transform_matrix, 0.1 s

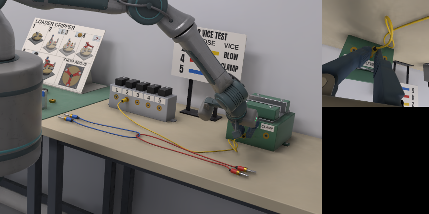R 759 -388 61, 73 15 -67, -20 98 0, 11. Camera -696 -1135 607, 76 58 -29, 62 -78 9
matrix: -0.656 -0.197 0.729 0.759 -0.131 0.980 0.147 -0.388 -0.744 0.001 -0.669 0.061; gripper: 0.011

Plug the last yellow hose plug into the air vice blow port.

matrix: -0.654 -0.188 0.733 0.772 -0.130 0.982 0.136 -0.386 -0.745 -0.006 -0.667 0.061; gripper: 0.008
